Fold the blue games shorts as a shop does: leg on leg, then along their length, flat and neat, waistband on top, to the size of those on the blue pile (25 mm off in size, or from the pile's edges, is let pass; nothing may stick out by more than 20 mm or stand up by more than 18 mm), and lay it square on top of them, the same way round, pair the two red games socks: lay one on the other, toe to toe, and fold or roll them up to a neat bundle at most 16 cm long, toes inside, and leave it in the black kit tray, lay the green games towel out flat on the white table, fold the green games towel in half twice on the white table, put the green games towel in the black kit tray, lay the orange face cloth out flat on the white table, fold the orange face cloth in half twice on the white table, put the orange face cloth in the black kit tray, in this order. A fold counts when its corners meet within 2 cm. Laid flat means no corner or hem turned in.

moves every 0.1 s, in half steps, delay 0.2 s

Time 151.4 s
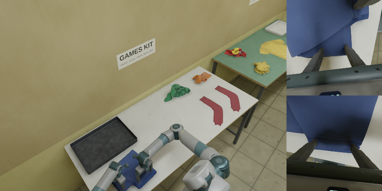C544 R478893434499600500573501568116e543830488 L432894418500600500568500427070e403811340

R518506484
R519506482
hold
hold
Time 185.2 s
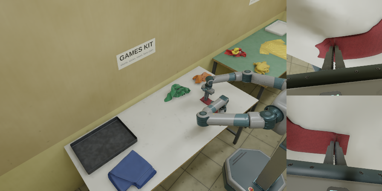C544 R639900636500600500438500579007e724823631 L653901569500600500527500596021e597819508

R493498512 L499498484
R496496512 L499498484
R497488508 L500490487
R499478504 L500480493
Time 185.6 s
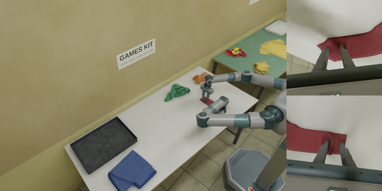C544 R637901638500600500438500578038e722823629 L652901566500600500527500596037e596819505

R500472503 L501470496
R502472501 L502470497e496476502
R502480501 L502478497e498480503
Le499490502
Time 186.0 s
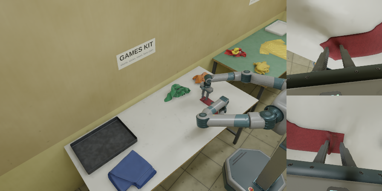C544 R636898639500600500438500579038e721821629 L652898564500600500527500596037e595817503

R503494500
hold
hold
R510498493499498502486 L500498490503500500522
